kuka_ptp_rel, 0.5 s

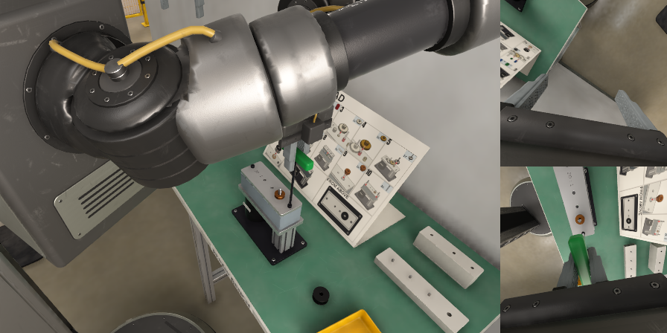R joints 112 43 -116 142 -71 1 -60, 362 -275 1115, 0 0 -100, 91 -41 0, 17. L joints 118 18 -110 81 -84 27 150, 582 188 1256, 0 0 -100, 0 100 0, 110. Torso joints 894. Base. Camera -92 -473 1554, 61 41 -68, 55 -83 0

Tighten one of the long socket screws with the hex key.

R: PTP_REL {A1 -0.15, A2 0.14, A3 0.05, A4 0.20, A5 0.03, A6 -0.16, A7 -2.61}
R: GRIP(0.0)
L: PTP_REL {A1 -0.02, A2 0.01, A3 0.01, A4 0.05, A5 0.02, A6 -0.03, A7 0.05}
